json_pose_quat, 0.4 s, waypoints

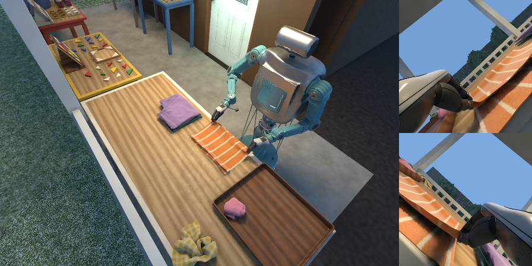R 466 -179 853, 64 9 -77, 76 11 64, 0, tips 14 37 125, 17 49 125, 4 47 126. L 452 162 853, 64 -10 -76, -75 12 -65, 0, tips 13 -38 126, 19 -50 125, 4 -48 126. Base. Camera 1215 565 1970, -41 -49 -77, -80 60 4
{"right": {"position": [0.466, -0.179, 0.853], "rotation": [0.224, 0.613, 0.712, 0.259], "gripper": 0.000, "thumb": [0.014, 0.037, 0.125], "index": [0.017, 0.049, 0.125], "middle": [0.004, 0.047, 0.126]}, "left": {"position": [0.452, 0.162, 0.853], "rotation": [0.226, -0.609, 0.714, -0.261], "gripper": 0.000, "thumb": [0.013, -0.038, 0.126], "index": [0.019, -0.050, 0.125], "middle": [0.004, -0.048, 0.126]}, "base": [0.000, 0.000, 0.000]}

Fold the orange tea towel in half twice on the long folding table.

{"right": {"position": [0.461, -0.180, 0.852], "rotation": [0.226, 0.612, 0.711, 0.262], "thumb": [0.017, 0.060, 0.116], "index": [0.020, 0.034, 0.119], "middle": [0.005, 0.040, 0.122]}, "left": {"position": [0.448, 0.161, 0.853], "rotation": [0.226, -0.611, 0.712, -0.263], "thumb": [0.017, -0.063, 0.116], "index": [0.019, -0.036, 0.120], "middle": [0.005, -0.040, 0.121]}}
